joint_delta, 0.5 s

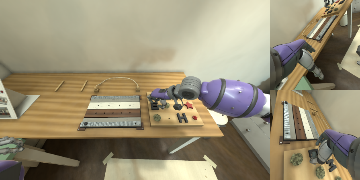R joints 88 58 -82 117 63 -47 12, 457 -118 61, 0 0 -100, 63 77 0, 17, tips 17 25 106, 17 69 107, 6 43 75, -10 40 66. L joints -32 33 72 122 96 -83 -52, 190 458 108, 0 0 -100, -86 50 0, 93, tips 15 8 124, 21 -98 127, 4 -102 125, -12 -103 122. Torso joints 441. Base. Head 0 47. Camera 162 0 500, 69 0 -73, 0 -100 0

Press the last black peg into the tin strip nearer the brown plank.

R490613529382756543174501t500500500i500501500m500500500r500500500 L500500500500499500501501t500500500i500496499m500500500r500500500 B500500500 E500500
